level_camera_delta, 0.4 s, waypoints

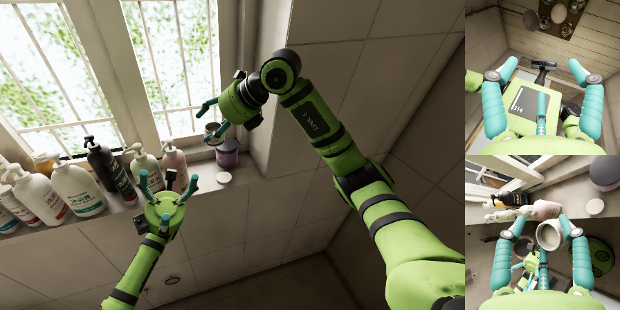R -60 284 444, -64 70 31, 69 35 63, 63. L -111 273 228, 30 -93 -20, -86 -36 35, 88. Camera 550, 0 65 76, 100 0 0

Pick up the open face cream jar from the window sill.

R481431409500502500485 L505520530477508468500
